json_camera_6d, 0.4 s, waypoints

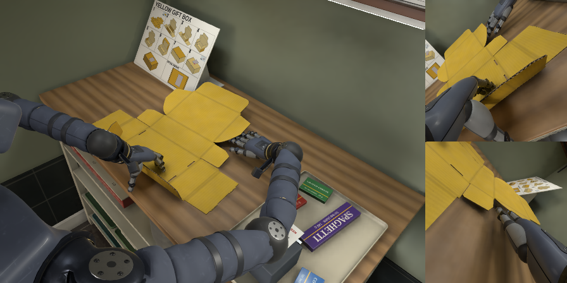R 128 68 1131, -5 50 86, -61 -70 37, 28, tips 56 104 74, 27 143 97, 4 151 105, -17 145 97, -40 123 85. L -200 111 1015, -3 75 66, -69 46 -56, 96, tips 15 12 123, 21 -105 124, 4 -108 125, -12 -107 122, -28 -104 102. Base. Camera 1653, 3 -75 -66
{"right": {"position": [0.128, 0.068, 1.131], "rotation": [-0.788, 0.510, -0.345, -0.613, -0.700, 0.366], "gripper": 0.028, "thumb": [0.056, 0.104, 0.074], "index": [0.027, 0.143, 0.097], "middle": [0.004, 0.151, 0.105], "ring": [-0.017, 0.145, 0.097], "little": [-0.040, 0.123, 0.085]}, "left": {"position": [-0.200, 0.111, 1.015], "rotation": [0.722, 0.472, -0.506, -0.691, 0.461, -0.557], "gripper": 0.096, "thumb": [0.015, 0.012, 0.123], "index": [0.021, -0.105, 0.124], "middle": [0.004, -0.108, 0.125], "ring": [-0.012, -0.107, 0.122], "little": [-0.028, -0.104, 0.102]}, "base": [0.000, 0.000, 0.000]}

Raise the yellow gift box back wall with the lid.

{"right": {"position": [0.140, 0.050, 1.141], "rotation": [-0.727, 0.667, -0.163, -0.677, -0.655, 0.335], "gripper": 0.029, "thumb": [0.057, 0.104, 0.073], "index": [0.026, 0.146, 0.094], "middle": [0.004, 0.154, 0.102], "ring": [-0.018, 0.146, 0.096], "little": [-0.040, 0.122, 0.085]}, "left": {"position": [-0.202, 0.121, 1.023], "rotation": [0.720, 0.470, -0.510, -0.691, 0.420, -0.589], "gripper": 0.096, "thumb": [0.015, 0.013, 0.123], "index": [0.021, -0.106, 0.124], "middle": [0.005, -0.104, 0.127], "ring": [-0.012, -0.107, 0.122], "little": [-0.028, -0.104, 0.103]}, "base": [0.000, 0.000, 0.000]}
